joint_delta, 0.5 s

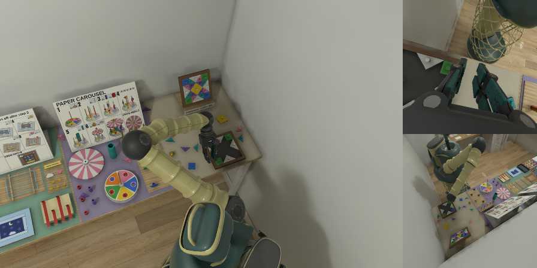R joints 128 -12 -70 135 36 -70 121, 283 -482 892, -42 30 -86, 60 80 -1, 25. Torso joints 481. Base. Camera 63 311 2452, 18 -49 -85, -87 -49 10

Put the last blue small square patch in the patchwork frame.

R469476534475575359676500 B500500500
